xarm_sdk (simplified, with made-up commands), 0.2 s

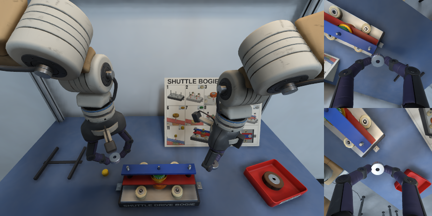R 340 -147 151, 1 0 -100, 69 -72 0, 23, tips 0 -21 146, 0 19 146. L 341 126 178, 0 1 -100, -50 87 0, 23, tips 0 20 145, 0 -20 146. Base. Camera 111 -1 506, 81 -1 -59, -1 -100 0
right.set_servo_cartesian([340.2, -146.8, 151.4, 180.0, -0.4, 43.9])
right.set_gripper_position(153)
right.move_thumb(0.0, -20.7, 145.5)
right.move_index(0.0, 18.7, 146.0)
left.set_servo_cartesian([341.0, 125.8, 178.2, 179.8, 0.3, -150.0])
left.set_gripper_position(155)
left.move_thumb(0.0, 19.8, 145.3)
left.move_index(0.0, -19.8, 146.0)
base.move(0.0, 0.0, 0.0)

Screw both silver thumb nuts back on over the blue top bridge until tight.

right.set_servo_cartesian([342.6, -133.3, 171.1, 180.0, -0.4, 52.9])
right.set_gripper_position(53)
right.move_thumb(0.0, -5.6, 139.7)
right.move_index(0.0, -3.2, 137.2)
left.set_servo_cartesian([343.2, 102.2, 168.1, 179.7, 0.3, -141.0])
left.set_gripper_position(56)
left.move_thumb(0.0, 4.1, 139.5)
left.move_index(0.0, 3.7, 136.0)
base.move(0.2, 0.1, 0.0)
